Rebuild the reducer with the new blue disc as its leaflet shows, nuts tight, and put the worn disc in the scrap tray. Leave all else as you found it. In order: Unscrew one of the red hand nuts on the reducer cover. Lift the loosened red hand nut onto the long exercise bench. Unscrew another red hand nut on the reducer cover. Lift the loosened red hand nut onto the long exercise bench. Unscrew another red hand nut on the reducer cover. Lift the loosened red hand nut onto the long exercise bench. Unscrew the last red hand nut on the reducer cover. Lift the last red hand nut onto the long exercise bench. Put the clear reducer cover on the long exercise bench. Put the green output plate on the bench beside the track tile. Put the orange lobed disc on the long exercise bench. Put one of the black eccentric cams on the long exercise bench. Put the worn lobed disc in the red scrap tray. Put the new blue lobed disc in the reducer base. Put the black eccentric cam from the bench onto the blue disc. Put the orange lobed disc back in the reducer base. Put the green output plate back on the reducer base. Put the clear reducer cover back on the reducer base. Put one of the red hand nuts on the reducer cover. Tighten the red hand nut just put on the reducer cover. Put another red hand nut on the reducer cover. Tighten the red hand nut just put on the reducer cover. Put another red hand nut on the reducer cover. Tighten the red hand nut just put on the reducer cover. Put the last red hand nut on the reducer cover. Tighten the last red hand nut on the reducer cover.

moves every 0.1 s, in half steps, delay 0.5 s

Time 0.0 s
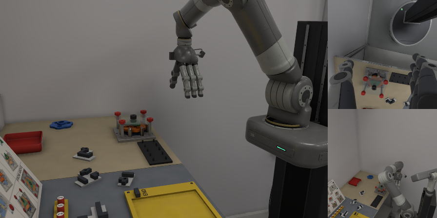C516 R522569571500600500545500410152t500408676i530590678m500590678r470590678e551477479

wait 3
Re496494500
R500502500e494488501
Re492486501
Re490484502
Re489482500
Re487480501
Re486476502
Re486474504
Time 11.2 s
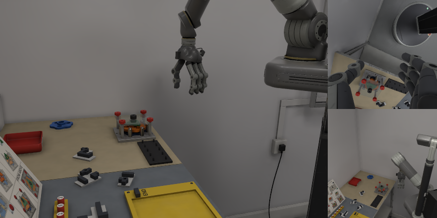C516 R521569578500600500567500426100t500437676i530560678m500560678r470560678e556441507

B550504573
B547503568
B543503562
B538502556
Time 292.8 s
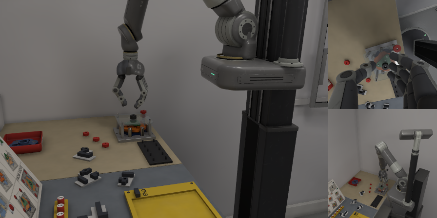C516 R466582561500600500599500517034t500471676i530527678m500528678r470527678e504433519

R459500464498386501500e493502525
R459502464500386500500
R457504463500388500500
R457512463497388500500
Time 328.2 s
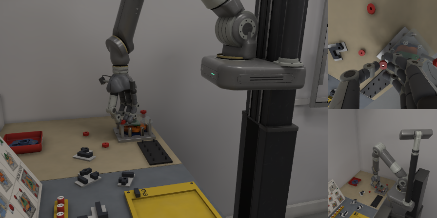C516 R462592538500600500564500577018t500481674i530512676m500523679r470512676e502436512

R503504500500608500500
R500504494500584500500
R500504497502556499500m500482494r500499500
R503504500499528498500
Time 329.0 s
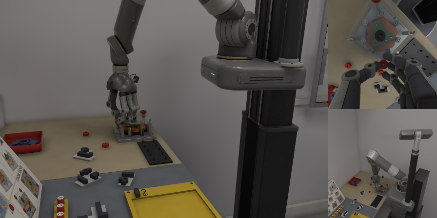C516 R461592539499600500577501436017t500483674i530509676m500523679r470511676e503447490

R502502499t500501500m500500501
Rt500498500i500502500m500501500r500502500
R502500499t500497500i500503500m500502499r500503500
R503488500t500496500i500505500m500503499r500505500
R501476502500496500500t500491500i500512501m500507499r500512501
R493462504500474500500t500491501i500514502m500504499r500513502
R481458506500444500500i500512502m500500499r500511502
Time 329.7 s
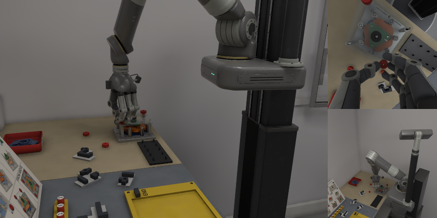C516 R461592539499600500571500430019t500482675i530509676m500525681r470510676e503448488

R469470511500416500500t500496501r500507501
R464486513502398499500r500504501
R458494513502390499500t500498500i500502500
R458498513500388500500
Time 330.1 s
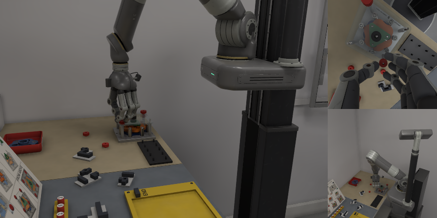C516 R462589539500600500572500431027t500478675i530515676m500528679r470515676e504446488

R461500513498388501500t500499500
R461498513498388501500
R459498511500388500500
R459500511500388500500
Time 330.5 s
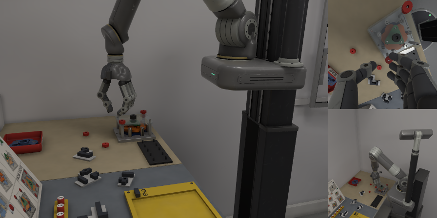C516 R456583541500600500599500483034t500472676i530526678m500529679r470526678e505440497

R459502514498388501500
R459502514498388501500
R461502513500388500500
R461506510500388500500
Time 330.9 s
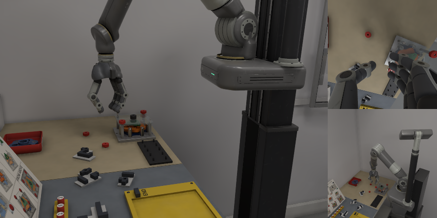C516 R446582544500600500569500572035t500470676i530527678m500529679r470527678e500438512

R459516511498388501500
R459526514498390501500
R462544514498396501500
R468560509498408501500
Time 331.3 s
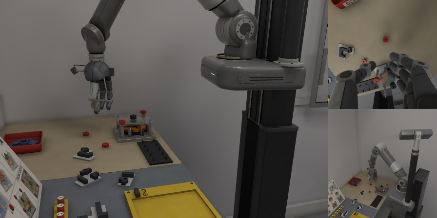C516 R437583547500600500490500599035t500470676i530527678m500529679r470527678e496439524

R481568506500440500500
R491562502501474502500
R497538500
hold
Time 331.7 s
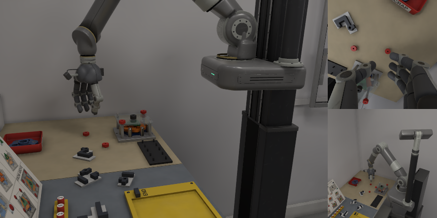C516 R429586549500600500424500565035t500470676i530527678m500529679r470527678e492443533

R503500500
hold
hold
hold
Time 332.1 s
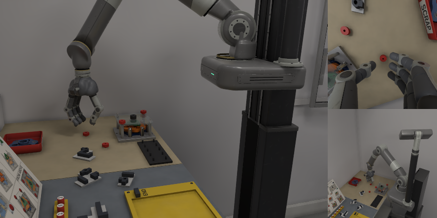C516 R424601550501600500403501523035t500470676i530527678m500528679r470527678e484454540

R498526501r500501500
R497548500
R499546498
R500526500
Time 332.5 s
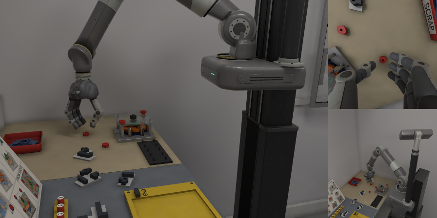C516 R424601550500600500403500523035t500470676i530527678m500528679r470527678e484454540

R502510499
R500502500
hold
hold
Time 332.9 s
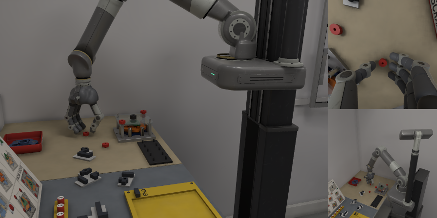C516 R423609550500600500403500523035t500470676i530527678m500528679r470528678e481459540

Rt500504500i500497500m500495499r500496500
Rt500511500i500489500m500487499r500488500
Rt500511501m500487500r500488500
Rt500504500i500498500m500498500r500497500
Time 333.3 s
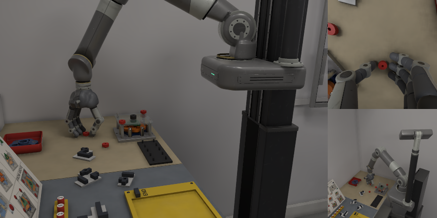C516 R424610550500600500403500523035t500470676i530527678m500528679r470528678e480460540

Rt500502499i500502500m500500499r500501499
Rt500505497i500501500m500497498r500501499
R500500500t500507497i500498499m500495498r500498499
R500490500m500494498
R500478500500496500500t500507498i500496499m500492498r500496499
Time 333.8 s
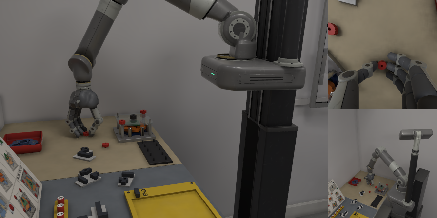C516 R424610550500600500403500523020t500477677i530519678m500521679r470518678e480460540

R500460500500480500500
R500444500500460500500
R500436500499430498500t500506498m500490497
R501436502499406498500t500506498i500499500r500499500
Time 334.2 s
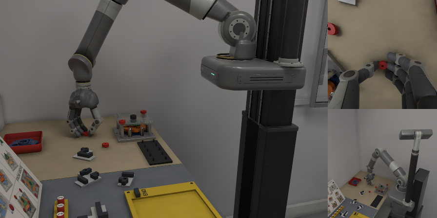C516 R424610550500600500403500523020t500479675i530520677m500522678r470519677e480460540

R503440503500394500500
R507444505500392500500
R517452507502394499500
R523460512502394499500
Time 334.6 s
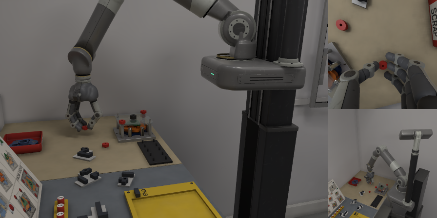C516 R423600550499600500400499501020t500480675i530516677m500523679r470516677e485452544

R533472517499392498500
R540480521499392498500
R548488525500394500500
R553494525500394500500
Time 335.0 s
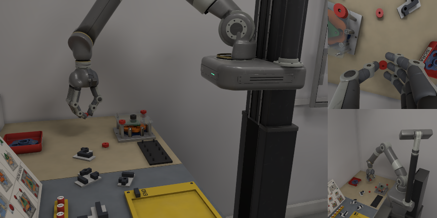C516 R425587551499600500430499428020t500480675i530516677m500523679r470515677e493444553

R556498528500392500500
R557502530500392497500
R557502530502394499500
R555502527500396500500
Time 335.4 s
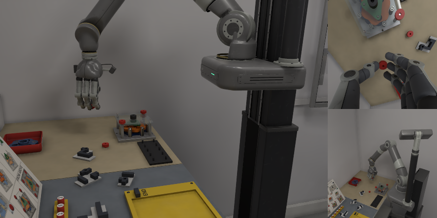C516 R431581554500600500495500400020t500480675i530516677m500523679r470515677e499441560

R544508520499408498500
R530518514499426498500m500489496r500499500
R514532507499458498500
R504538502500486500500
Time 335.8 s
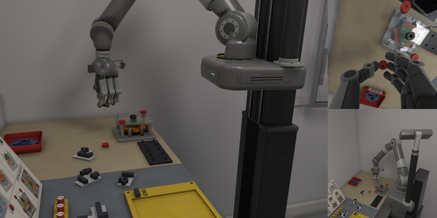C516 R445581561500600500577500437020t500480675i530516677m500523679r470515677e510437573

R500528497
hold
hold
hold
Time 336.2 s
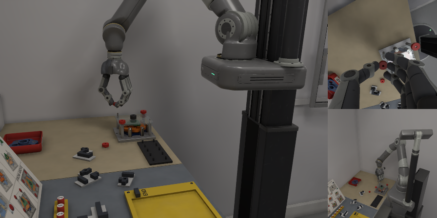C516 R454584565500600500600500495019t500480675i530516677m500523678r470515677e514439581

hold
R501500502
R503502503
R501504502
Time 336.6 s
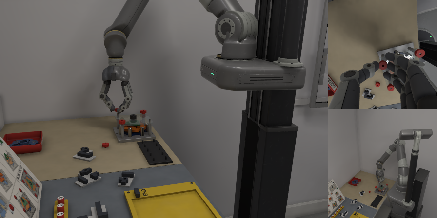C516 R454588565500600500600500497019t500480675i530516677m500522678r470514676e511441581

R500504500
R500504500
R500506500
R500506500
R500506500
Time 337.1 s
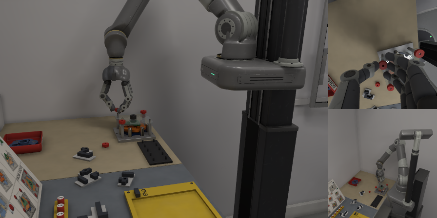C516 R454589565500600500600500497019t500480675i530516677m500522678r470514676e512441581

R500508500
R500510500
R500506500
hold
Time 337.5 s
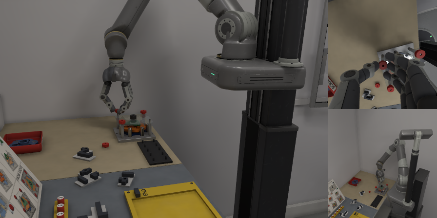C516 R454590565500600500600500497019t500480675i530516677m500522678r470514676e511441581

hold
R500502500500518500500
R497502500500542500500t500508498i500499500m500489497r500499500
R498500501500574500500
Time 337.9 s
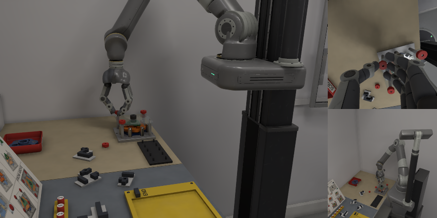C516 R454592565500600500600500497019t500479675i530516677m500522678r470514676e510442581

R498500501500600500500
R500502500500612500500t500509497i500499499m500487496
R501502502500614500500
R501502502500612500500
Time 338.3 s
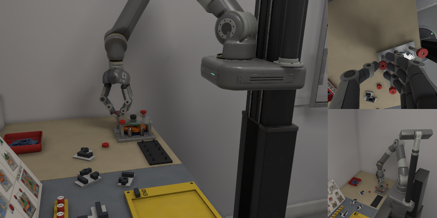C516 R454592565500600500598500482019t500479675i530516677m500522678r470514676e509442580

R500502500502612499500
R500502500502612499500
R500502500500612500500
R500502500500612500500
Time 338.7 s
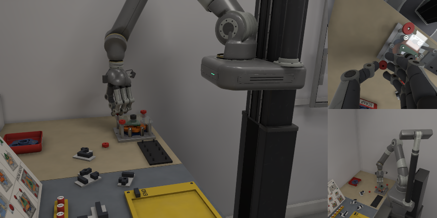C516 R454592566500600499554500416019t500480675i530514676m500522678r470513676e507439572

R502502499500612500500
R502502499500612500500
R500502500502612499500
R499502498502612499500
